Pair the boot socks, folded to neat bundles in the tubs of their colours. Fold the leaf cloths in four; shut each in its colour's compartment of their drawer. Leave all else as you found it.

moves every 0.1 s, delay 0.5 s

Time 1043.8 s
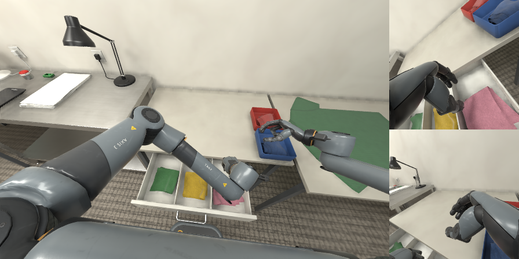C550 R578613336423564506495486599030t517524623i526570624m506570624r487540567e627548229 L543654310500600492504492400043t517483623i526423625m506423625r487460567e463568307 E506550

hold
hold
hold
hold
L500505499
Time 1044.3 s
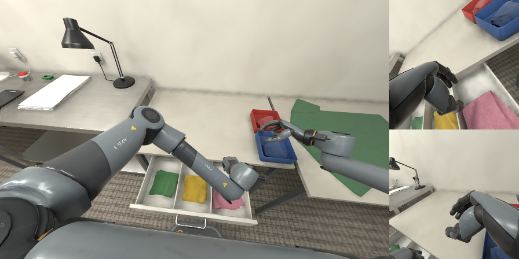C550 R578612337423564506495485599030t517524623i526570624m506570624r487540567e628548233 L543654311500600492504492400043t517483623i526423625m506423625r487460567e464568311 E506550

L500513499
L500520499499500500500
L500523499
L500524499499500499500
L501525498499500499500e504510494
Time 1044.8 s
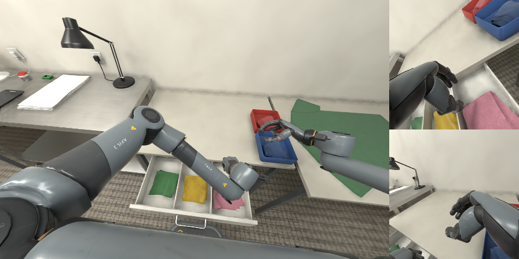C550 R578612337423564506495485599030t517524623i526570624m506570624r487540567e628548232 L543654311500600492504492400043t517483623i526423625m506423625r487460567e463568311 E506550

L500525499
L500524500499500500500
L500524500
L500525499
L500525499
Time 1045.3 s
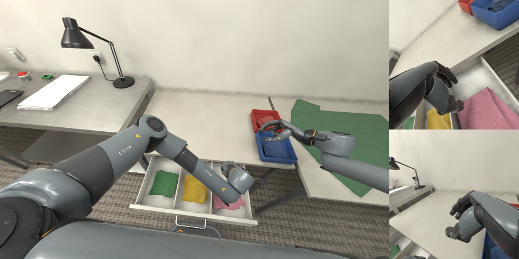C550 R578612337423564506495485599030t517524623i526570624m506570624r487540567e628548232 L543666310500600491504491401043t517483623i526423625m506423625r487460567e465574308 E506550

L500524499499500499500e506511491
L500522499e506510491
L501518500e502514490
L500515500e499516490
L500511499e498513491
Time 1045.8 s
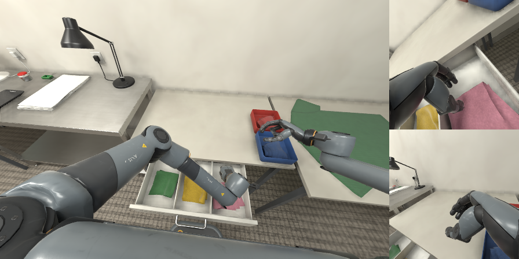C550 R578612337423564506495485599030t517524623i526570624m506570624r487540567e628548232 L543679310500599489504489401043t517483623i526423625m506423625r487460567e468581303 E506550

L500505499e499507495
L500501500500500500500
hold
hold
hold
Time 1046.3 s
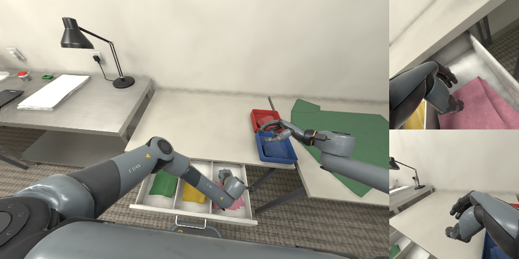C550 R578612337423564506495485599030t517524623i526570624m506570624r487540567e628548232 L543690309501599488504488401043t517483623i526423625m506423625r487460567e469588298 E506550

hold
L499500499
L499501499
L499501500
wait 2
L500502500
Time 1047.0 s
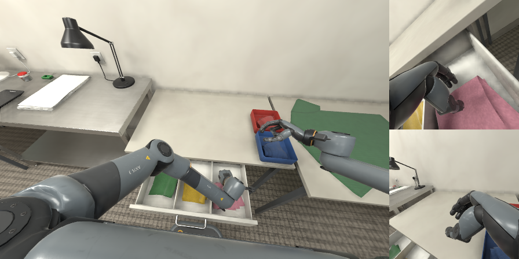C550 R578612337423564506495485599030t517524623i526570624m506570624r487540567e628548232 L543690309501599488504488401043t517483623i526423625m506423625r487460567e469589297 E506550

L500505500
L500506499
L500505499
L500503500
L500503500
